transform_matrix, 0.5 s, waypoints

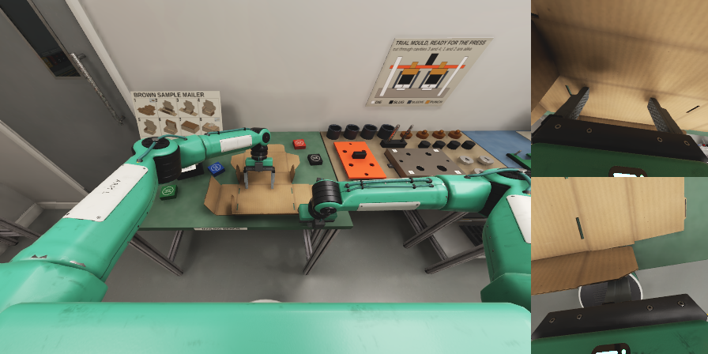R 438 -164 22, 14 -1 -99, 1 -100 1, 0. L 618 26 18, -49 0 -87, -1 -100 0, 100. Base. Head 0 48. Camera 133 -1 616, 67 0 -74, 0 -100 0
right matrix: 0.990 0.013 0.138 0.438 0.014 -1.000 -0.006 -0.164 0.138 0.008 -0.990 0.022; gripper: 0.000
left matrix: 0.871 -0.007 -0.491 0.618 -0.006 -1.000 0.003 0.026 -0.491 0.000 -0.871 0.018; gripper: 0.100
base: 0.000 0.000 0.000
head: 0.000 0.837

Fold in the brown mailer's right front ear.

right matrix: 0.996 0.025 0.082 0.500 0.015 -0.993 0.118 -0.167 0.085 -0.116 -0.990 0.055
left matrix: 0.868 -0.007 -0.497 0.614 -0.007 -1.000 0.002 0.026 -0.497 0.002 -0.868 0.006
